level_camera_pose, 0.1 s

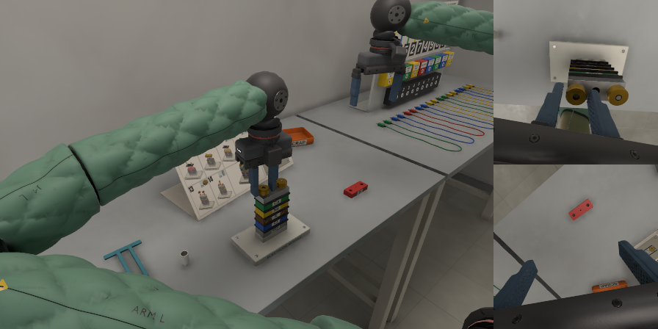R 337 279 815, 0 100 0, -96 0 -26, 110. L 31 394 571, 0 100 0, 88 0 47, 34. Camera 561, -1 51 86, 100 2 0
R584570454500600500404500474110 L508599393500600500588500547034

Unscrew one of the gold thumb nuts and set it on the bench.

L508599393500600500588500547000
